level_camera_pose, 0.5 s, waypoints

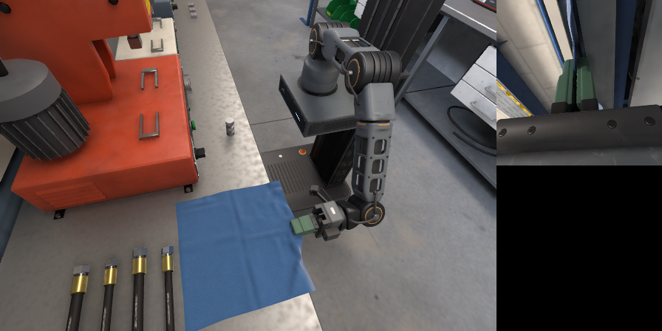R 127 571 230, -97 6 -25, 6 100 0, 2. Camera 578, 1 80 60, 100 -1 0
R532643307403506475506600500002

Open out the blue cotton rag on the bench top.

R532644307403499476499600499000
